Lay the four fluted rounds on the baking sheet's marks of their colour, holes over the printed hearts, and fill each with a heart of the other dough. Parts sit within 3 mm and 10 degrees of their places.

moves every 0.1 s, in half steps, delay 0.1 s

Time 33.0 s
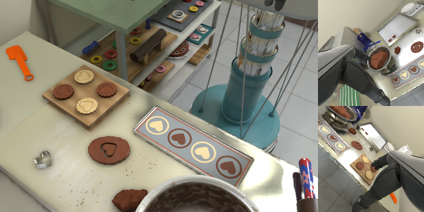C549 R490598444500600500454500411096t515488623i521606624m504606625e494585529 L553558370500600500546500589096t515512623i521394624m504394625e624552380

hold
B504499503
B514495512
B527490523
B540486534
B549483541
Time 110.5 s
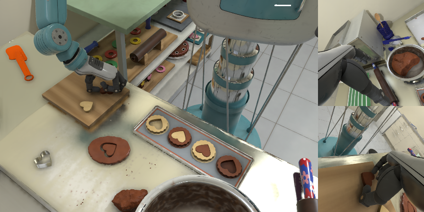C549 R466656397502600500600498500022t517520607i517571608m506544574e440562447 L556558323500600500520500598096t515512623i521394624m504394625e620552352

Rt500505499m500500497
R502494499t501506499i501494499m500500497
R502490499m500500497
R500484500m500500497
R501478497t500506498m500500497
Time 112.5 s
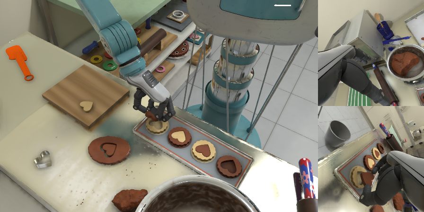C549 R500651369490597480586499449021t517522607i517571608m506545563e446572441 L556558323500600500520500598096t515512623i521394624m504394625e620552352

R507508492496508502500
R503504496498504501500
hold
hold
hold
R501506502497498495500
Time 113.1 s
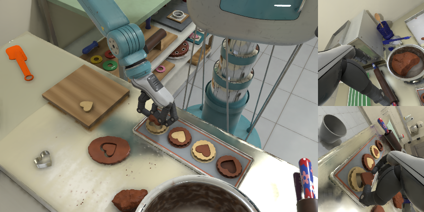C549 R501652368488597479584499445021t517522607i517571608m506545563e447574441 L556558323500600500520500598096t515512623i521394624m504394625e620552352

R500510504494498489500
R499510503495498491500
R500510500
R500510500
R500508500
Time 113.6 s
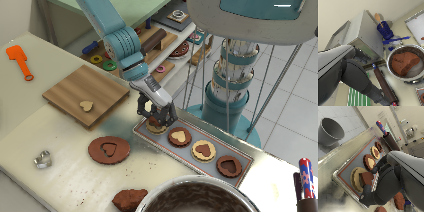C549 R501654369493597476584493446021t517522607i517571608m506545563e446574442 L556558323500600500520500598096t515512623i521394624m504394625e620552352

R501506502504500498500
R501504502507500496500t500505499i501493497
R503504501510500493500
R503504501511500492500
R502504499515500490500
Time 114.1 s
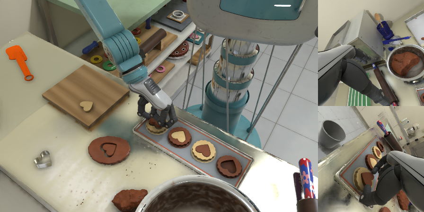C549 R502656369496598481584492446021t517522607i517571608m506545563e446573440 L556558323500600500520500598096t515512623i521394624m504394625e620552352

R500506500517500489500
R499506498519502488500
R498504496519502488500
R498504496517500489500
R499502498511500492500
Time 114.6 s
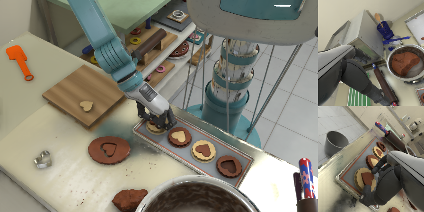C549 R502657369507600497582492444021t517522607i517570608m506545563e447573434 L556558323500600500520500598096t515512623i521394624m504394625e620552352

R499502498506500495500
R500502500
hold
hold
Rt500502499i501497499
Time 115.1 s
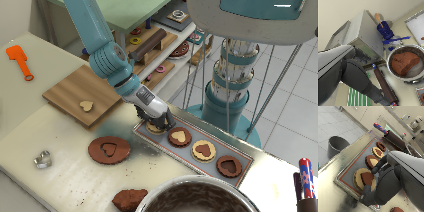C549 R502657369511599501582492444021t517522607i517571608m506545563e448574433 L556558323500600500520500598096t515512623i521394624m504394625e620552352

R500500500t501500500i500499500
R500498500t500499500i500501500
R500496500t500498500i500502500
R500488500t499497500i499503500
R498480501t499494501i499506500m500499503
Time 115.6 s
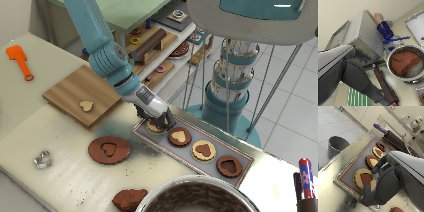C549 R502657369511599501582492444023t517521607i517572608m506545563e448573433 L556558323500600500520500598096t515512623i521394624m504394625e620552352

R488472504500502500500t499496500m500500506
R474468507499506503500m500500506
R455470512499508503500m500500506
R438476515499510503500m500500505
R423484518499510503500m500499504
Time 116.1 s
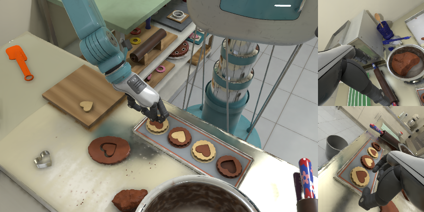C549 R495649371509600500580493440030t516516607i516577608m506544570e444568437 L556558323500600500520500598096t515512623i521394624m504394625e620552352

R415490520500510504500m500500503e481462533
R410494522500510504500
R410498522500510504500m500500501
R410506522500510504500
R412510521499512503500
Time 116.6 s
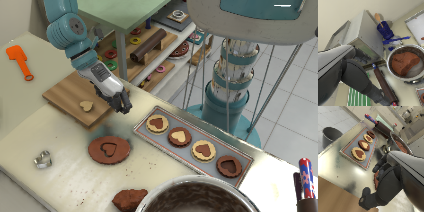C549 R469648377505600499573496432029t516516607i516577608m506544574e439558448 L556558323500600500520500598096t515512623i521394624m504394625e620552352

R422514518499512503500
R436516516500510504500
R455516512500510504500
R469514510500508504500
R480512506502506504500
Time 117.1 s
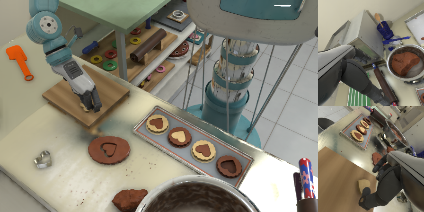C549 R455651381502600499567497426029t516516607i516577608m506544574e438557451 L556558323500600500520500598096t515512623i521394624m504394625e620552352

R490508503501504502500
R496506502
hold
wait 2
R500502500
R500504500
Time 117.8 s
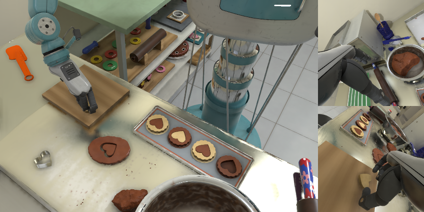C549 R453653382501600499566498424029t516516607i516577608m506544574e439558451 L556558323500600500520500598096t515512623i521394624m504394625e620552352

R500508500
R502510499
R502510499
R500510500
R500512500
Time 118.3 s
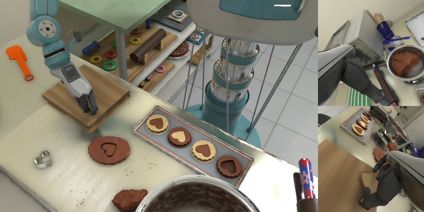C549 R453655381501600499566498424029t516516607i516577608m506544574e439560451 L556558323500600500520500598096t515512623i521394624m504394625e620552352

R500512500
R500510500
R500510500
R500500500
Ri500501499
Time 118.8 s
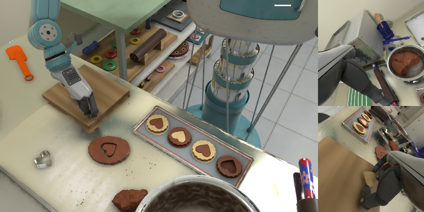C549 R453657382501600499565499424029t516516607i516577608m506544574e440561450 L556558323500600500520500598096t515512623i521394624m504394625e620552352

hold
hold
hold
hold
R500498500t500502500i500497501
R500496500t501505500i501495501
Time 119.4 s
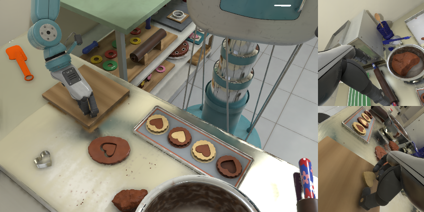C549 R453657381501600499566498424030t516516607i516578607m506544574e440561450 L556558323500600500520500598096t515512623i521394624m504394625e620552352

R499496498
Rt501505500i501495500
Ri500495500
Ri500495500
Rt500499499i500498499
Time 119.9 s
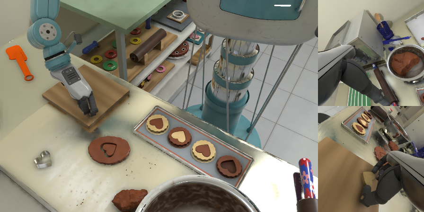C549 R453656381501600499566498424022t517521607i517572608m506544574e440561450 L556558323500600500520500598096t515512623i521394624m504394625e620552352

Rt500501499i501497498m500500497
Rt500504498i501496497
Rm500500497
R500496500t500506499i501494499m500500497
R500490500m500500497
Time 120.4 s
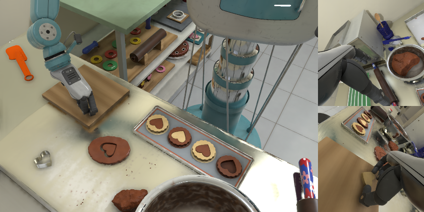C549 R453656381501600499566498424021t517521606i517571607m506544571e440561451 L556558323500600500520500598096t515512623i521394624m504394625e620552352

R500482500m500500497
R503478501t500506498m500500497
R513474495498498501500
R526474489m500500497
R540478481497496504500
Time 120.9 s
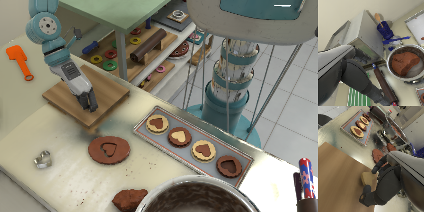C549 R454651381501600498566498425021t517522607i517571608m506544567e438557452 L556558323500600500520500598096t515512623i521394624m504394625e620552352

R552482475497494504500m500500497
R566486467497494504500
R574490464497494504500
R578494464495494503500m500501499
R578498464495496503500
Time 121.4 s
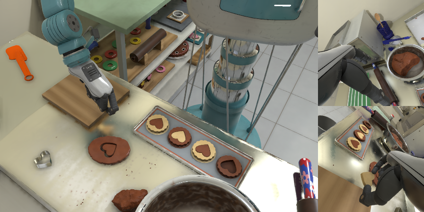C549 R470647373497600496570499429021t517522607i517571608m506544564e439559446 L556558323500600500520500598096t515512623i521394624m504394625e620552352

R578500464497496504500
R578498464497494504500
R580498463496494505500
R580498463495494503500e523534458
R578500464495496503500
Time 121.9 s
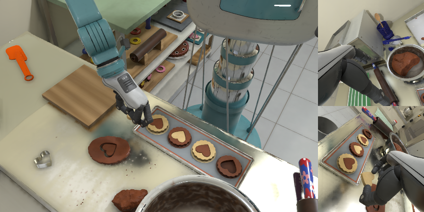C549 R489647364494600492573499432021t517522607i517571608m506545563e443566438 L556558323500600500520500598096t515512623i521394624m504394625e620552352

R578500464497496504500
R578502464497494504500
R578500464495494503500
R578500464495494503500
R578500464496494505500
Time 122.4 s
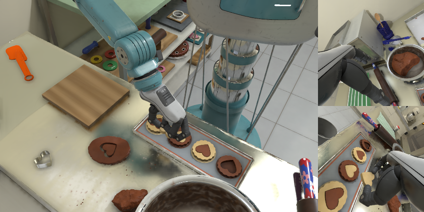C549 R512647353492599488577498436021t517522607i517571608m506545563e454579424 L556558323500600500520500598096t515512623i521394624m504394625e620551352

R579500461496494505500
R580502463495496503500
R579504465495496503500
R575508467495494503500
R567510469495494503500
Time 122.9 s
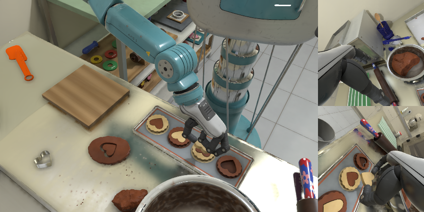C549 R533647343489598484580499440021t517522607i517571608m506545563e470586412 L556558323500600500520500598096t515512623i521394624m504394625e620551352

R557514475496494505500
R540516481497494504500
R527514488496496502500
R517512493
R510510497498498501500
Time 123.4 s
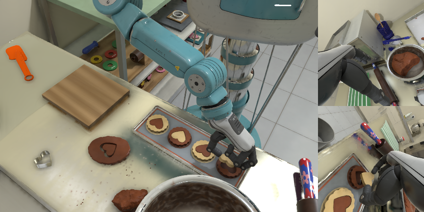C549 R544651337487597480582499443021t517522607i517571608m506545563e478589407 L556558323500600500520500598096t515512623i521394624m504394625e620551352

hold
R502500499
hold
hold
R500504500500502496500
R499508503501506493500
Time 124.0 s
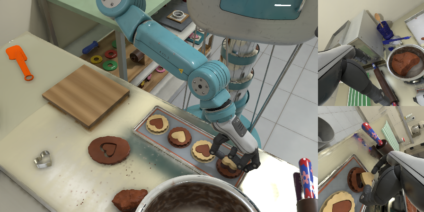C549 R546652337487597480583499444021t517522607i517571608m506545563e480589407 L556558323500600500520500598096t515512623i521394624m504394625e620552352

R499510503
R500510500
R500510500
R500510500502500499500
R501506502504500498500
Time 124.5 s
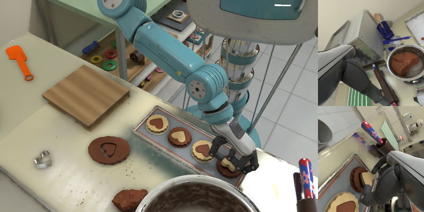C549 R546654337490597480581497442021t517522607i517571608m506545563e480591408 L556558323500600500520500598096t515512623i521394624m504394625e620552352

R501502502506500495500
R501504502510498493500
R501504502513498491500e495486482
R500504500515498490500e497484481
R497504499517500489500e500486482
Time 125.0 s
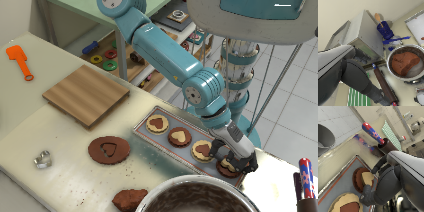C549 R546656338495599487582497442021t517522607i517571608m506545563e480589406 L556558323500600500520500598096t515512623i521394624m504394625e620552352

R499504498518500486500t501505498
R499506498518500486500
R498506496517500489500
R497504499511500492500
R500502500506500495500
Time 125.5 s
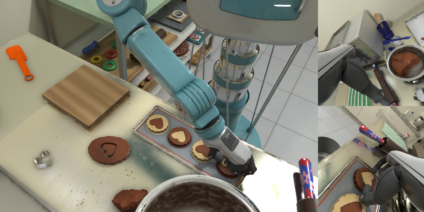C549 R546657338506600504581497442021t517522607i517571608m506545563e482586402 L556558323500600500520500598096t515512623i521394624m504394625e620552352

hold
R500500500
hold
Rt500504499i500495498
Rt500501500i500498500
R500498500t500499500i500501500
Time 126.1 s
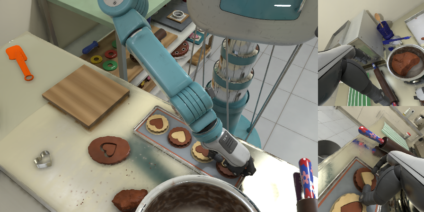C549 R546658338508600506581497442021t517522607i517571608m506545563e482586402 L556558323500600500520500598096t515512623i521394624m504394625e620552352

R500496500t500498500i500502500
R500494500t500497500i500503500
R500490500t499495500i500506499m500499503
R498482501i499506499m500499507
R487478505499500503500m500498507
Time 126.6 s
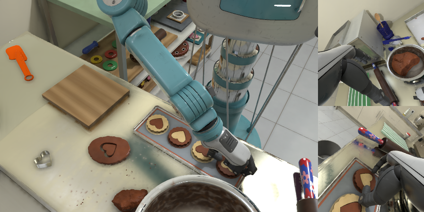C549 R546656338508600506581497442027t517518607i517575608m506544564e480586402 L556558323500600500520500598096t515512623i521394624m504394625e620552352

R474474511m500500506
R461468520499500503500m500500505
R449460527497500504500
R434454533i500499500
R425452537497500504500
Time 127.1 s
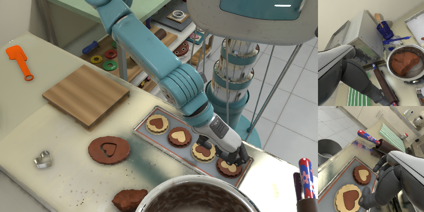C549 R536647343505600503581498442029t517516607i516578607m506543573e467581408 L556558323500600500520500598096t515512623i521394624m504394625e620552352

R424454540
R426460539499498503500
R434470534499498503500e449462540
R447480528497500504500
R461488520498500505500m500500501
